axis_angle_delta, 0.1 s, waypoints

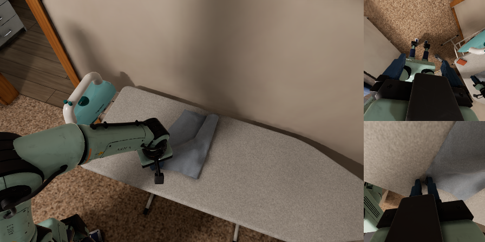R 26 -548 898, 0 0 -100, -7 -100 0, 19. L 297 -21 1184, 0 0 -100, 0 -100 0, 94. Camera -203 -475 1596, 43 -28 -86, -45 -89 7

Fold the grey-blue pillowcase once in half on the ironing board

right position: 0.1 1.9 1.6; rotation: 0.55 0.17 -0.82 0.5; gripper: 4.0
left position: 0.0 0.0 0.0
